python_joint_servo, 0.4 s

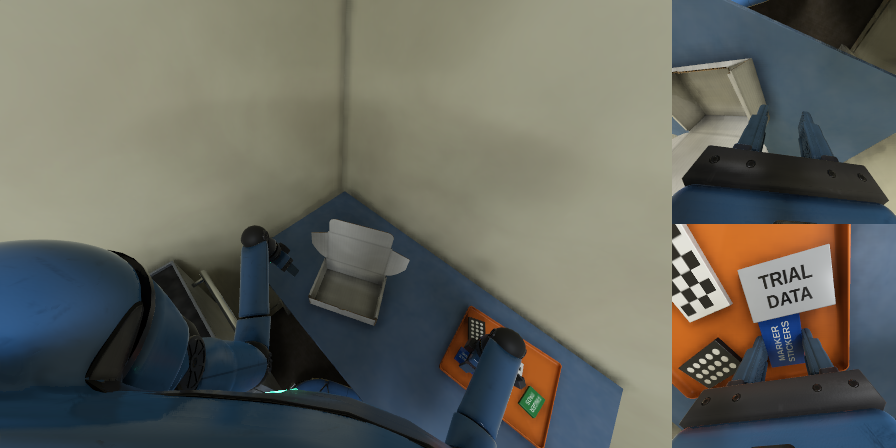R joints 24 -5 96 0 -91 -86, 377 -348 16, 0 0 -100, -89 46 0, 48. L joints 24 4 105 19 -105 -39, 458 312 131, 17 -26 -95, 36 91 -19, 44. Torso joints 771. Base. Camera 103 23 893, 61 19 -77, 30 -95 0
right.servo_j([0.418, -0.083, 1.672, 0.000, -1.590, -1.506])
right.gripper.move(0.048)
left.servo_j([0.427, 0.067, 1.831, 0.325, -1.837, -0.680])
left.gripper.move(0.044)
torso.move(0.771)
base.move(0.000, 0.000, 0.000)

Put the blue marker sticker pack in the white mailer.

right.servo_j([0.381, -0.085, 1.738, 0.000, -1.653, -1.470])
right.gripper.move(0.038)
